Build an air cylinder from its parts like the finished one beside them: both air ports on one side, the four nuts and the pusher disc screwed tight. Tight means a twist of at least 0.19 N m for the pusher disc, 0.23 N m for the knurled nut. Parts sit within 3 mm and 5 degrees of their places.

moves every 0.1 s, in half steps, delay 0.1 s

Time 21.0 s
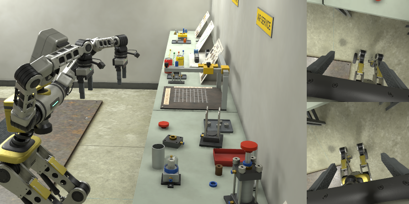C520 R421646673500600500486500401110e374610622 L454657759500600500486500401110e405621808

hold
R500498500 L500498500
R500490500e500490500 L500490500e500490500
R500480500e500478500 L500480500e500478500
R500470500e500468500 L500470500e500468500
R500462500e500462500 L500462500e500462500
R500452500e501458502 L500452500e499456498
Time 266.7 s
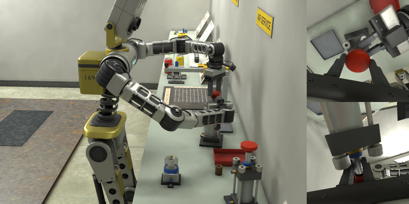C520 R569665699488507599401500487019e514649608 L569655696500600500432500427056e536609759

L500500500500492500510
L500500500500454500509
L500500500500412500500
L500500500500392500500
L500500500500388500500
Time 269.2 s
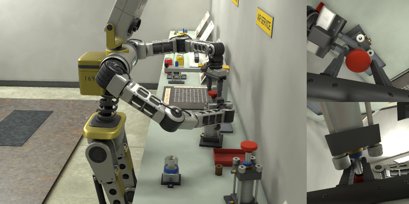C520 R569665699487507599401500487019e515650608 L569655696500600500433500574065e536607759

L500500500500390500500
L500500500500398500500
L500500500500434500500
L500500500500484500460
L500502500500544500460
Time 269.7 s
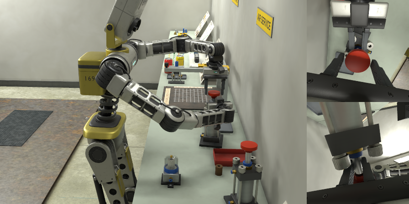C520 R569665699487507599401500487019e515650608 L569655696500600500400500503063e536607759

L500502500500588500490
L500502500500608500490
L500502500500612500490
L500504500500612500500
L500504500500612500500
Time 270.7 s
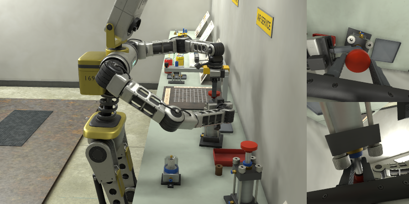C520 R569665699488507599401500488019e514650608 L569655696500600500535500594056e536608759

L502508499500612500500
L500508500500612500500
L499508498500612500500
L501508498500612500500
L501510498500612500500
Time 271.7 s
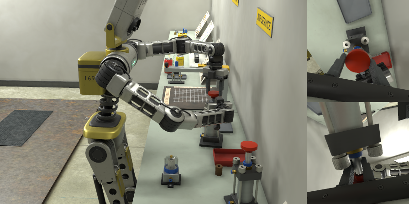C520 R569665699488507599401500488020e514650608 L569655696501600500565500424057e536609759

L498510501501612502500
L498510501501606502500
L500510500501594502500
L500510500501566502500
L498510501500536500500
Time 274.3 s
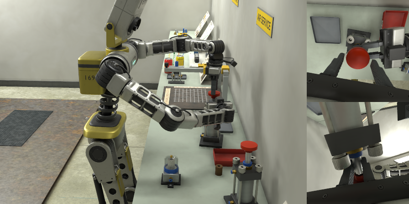C520 R569664699488507599401500488019e514649608 L569652696500600500488500401065e536607759

L500502500500460500500
hold
L500508500500498500500
L500514500
L500520500
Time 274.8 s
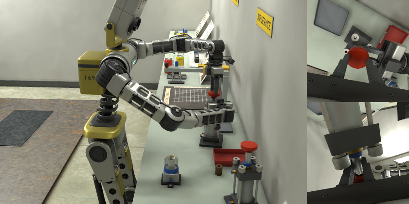C520 R569664699488507599401500487019e514649608 L569652696500600500513500401042e536607759

L501526502500506500500
L502528501501528502500
L502530501501554502500
L502530501500572500500
L502530501500578500500
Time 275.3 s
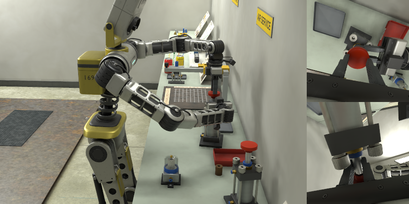C520 R569664699489507599401500489020e514649608 L569652696500600500488500401042e536607759

L502530501500570500500
L503530503501556502500
L503528503500540500500
L504528501500526500500
L504530501500516500500
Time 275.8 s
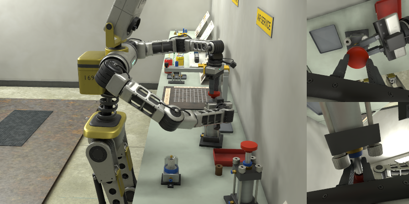C520 R569664699489507599401500489020e514649608 L569652696501600500443500418042e536608759

hold
hold
R499500502500496500519 L504524501
R500500500 L504516501
R505500486 L502504501
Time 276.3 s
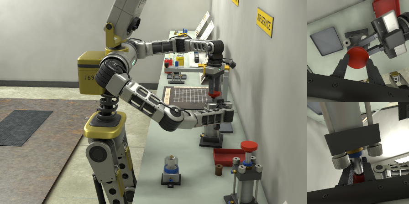C520 R569664699488507599401500488038e514649608 L569652696500600500440500420042e536608759

R507500471 L503490503
R508496452 L499462519500498500500
R507492440 L490438538500490500500
R508476438494500500500 L480440565500480500500
R509460440485500498500 L474454588500474500500
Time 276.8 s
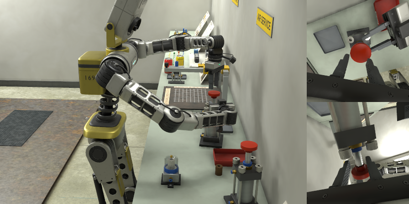C520 R570663688487508599401500487038e513647601 L568643702500600500444500417042e533603766

R507446442481500497500 L473466600500470500500e451482581
R506442445479500497500 L471474599500470500500e443474580
R507442448479500497500 L473480586501474502500e449480563
R506448453481500497500 L481484567501480502500
R504464468487500499500 L489492544501486502500
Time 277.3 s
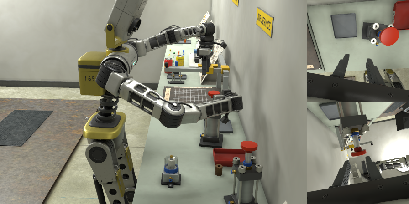C520 R572648673488526596401500488038e514634588 L561635726500600500467500406042e520599785

R503480481492498500500 L494496524500492500500
R502492491
R501498498 L499500502
hold
hold
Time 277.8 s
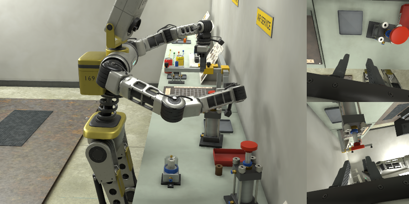C520 R573644669488532594401500487038e514631587 L559634731500600500472500404042e518600787

hold
hold
hold
hold
hold
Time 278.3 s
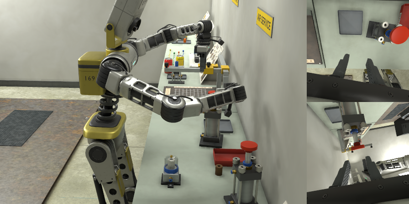C520 R573644669487531594401500487038e514631587 L559634731500600500472500404042e518600787

hold
hold
hold
hold
hold
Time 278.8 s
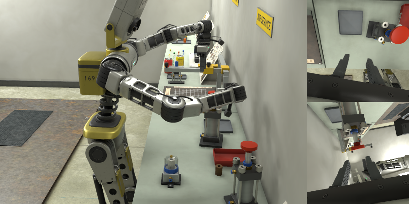C520 R573644669487531594401500487038e514631587 L559634731500600500472500404042e518600787

done
